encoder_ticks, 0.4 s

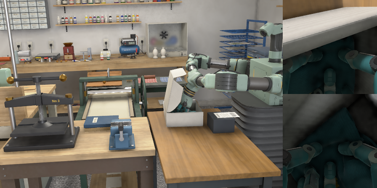R joints 98 27 -103 112 -145 83 55, 572 -60 28, 55 13 -82, -80 -21 -57, 28, tips 0 -22 147, 20 11 146, -19 11 147. L joints 100 17 -104 101 -136 85 82, 579 17 30, 47 -7 -88, 85 31 43, 29, tips 0 23 147, 19 -10 146, -20 -12 146. Torso joints 267. Base. Camera 859 1611 622, -6 -96 -27, -100 7 -3
3164,2357,877,3318,395,2987,2671,28,0,-22,147,20,11,146,-19,11,147,3188,2247,870,3196,501,3015,2981,29,0,23,147,19,-10,146,-20,-12,146,267,0,0,2048

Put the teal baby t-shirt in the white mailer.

3160,2356,875,3316,392,2985,2672,12,0,-11,147,14,8,147,-11,7,147,3186,2247,869,3196,500,3014,2982,39,0,23,147,30,-19,150,-20,-12,146,267,0,0,2048
